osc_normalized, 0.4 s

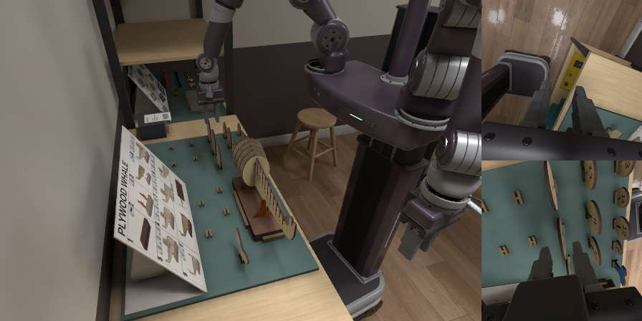R 406 -374 161, 0 1 -100, -98 17 0, 31. L 286 398 230, 1 -1 -100, 100 0 1, 32. Base. Camera 743 583 708, -35 -73 -59, -90 44 -1

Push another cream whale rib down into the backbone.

[0.001, -0.014, -0.054, 0.002, -0.009, -0.010, 0.33, 0.000, 0.000, 0.000, 0.000, 0.000, 0.000, 0.33, 0.000, 0.000, 0.000]
